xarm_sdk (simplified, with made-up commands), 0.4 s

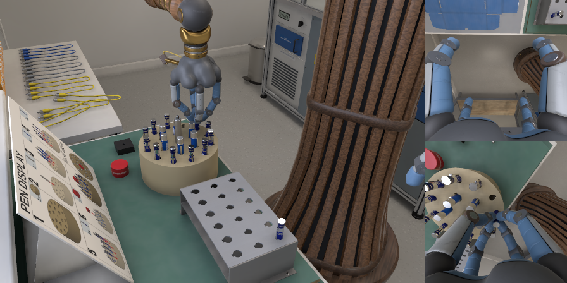R 450 -352 952, 0 0 -100, -65 76 0, 8, tips 0 -14 178, 15 0 177, 0 14 178, -14 0 178. L 701 293 1149, 0 0 -100, 20 -98 0, 195, tips 0 110 179, 110 0 179, 0 -110 179, -110 0 179. Camera 1229 142 1482, -72 -41 -56, -50 87 1
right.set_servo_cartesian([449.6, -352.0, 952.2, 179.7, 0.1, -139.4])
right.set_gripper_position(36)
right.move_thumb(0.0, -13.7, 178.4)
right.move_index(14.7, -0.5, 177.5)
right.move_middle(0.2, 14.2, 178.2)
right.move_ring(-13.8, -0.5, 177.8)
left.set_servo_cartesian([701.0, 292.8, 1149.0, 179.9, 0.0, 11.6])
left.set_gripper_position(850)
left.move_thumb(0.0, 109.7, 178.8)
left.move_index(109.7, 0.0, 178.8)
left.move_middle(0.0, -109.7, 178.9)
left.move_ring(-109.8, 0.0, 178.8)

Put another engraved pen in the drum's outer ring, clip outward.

right.set_servo_cartesian([448.9, -352.1, 943.0, 179.9, 0.2, -139.3])
right.set_gripper_position(0)
right.move_thumb(0.0, -5.6, 174.2)
right.move_index(6.3, -0.3, 172.7)
right.move_middle(0.2, 2.8, 171.8)
right.move_ring(-5.6, -1.2, 173.5)
left.set_servo_cartesian([701.0, 293.0, 1148.9, 179.9, 0.0, 11.6])
